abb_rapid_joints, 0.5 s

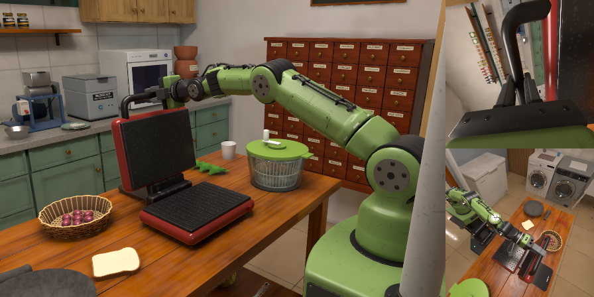R joints 5 61 -10 46 -11 -7 -84, 792 -63 365, 98 0 -20, -20 1 -98, 22. Torso joints 330. Camera -120 688 559, 61 -74 -30, -77 -64 0
MoveAbsJ [4.5,60.7,-9.8,46.4,-10.7,-6.9,-84.2], vmax, fine, tool0;
g_MoveTo 21.8;
Set_torso [329.9];

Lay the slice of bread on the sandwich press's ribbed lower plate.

MoveAbsJ [4.6,61.4,-9.8,45.4,-10.6,-7.5,-84.4], vmax, fine, tool0;
g_MoveTo 49.8;
